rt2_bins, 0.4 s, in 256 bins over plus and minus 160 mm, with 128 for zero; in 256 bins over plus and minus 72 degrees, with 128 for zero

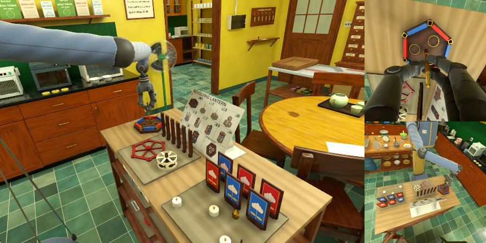R 880 81 139, 0 -1 -100, 100 2 0, 0, tips 0 -9 175, 15 12 178, -15 2 174. Base. Camera 306 -1089 679, 52 72 -45, 80 -60 -5

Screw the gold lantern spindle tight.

0 126 128 128 128 128 100 255 128 113 134 128 145 135 128 135 131 128 128 128
